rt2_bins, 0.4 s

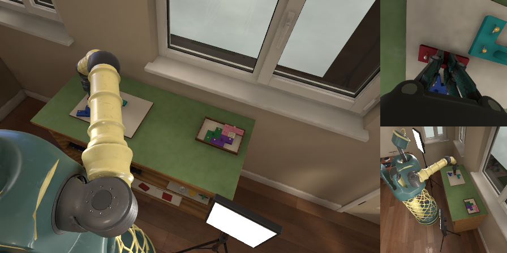R 833 224 52, 0 0 -100, -26 -97 0, 12. Base. Camera -85 -411 1200, 57 3 -82, 13 -99 6

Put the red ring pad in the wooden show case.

0 126 115 170 128 128 121 255 128 128 128
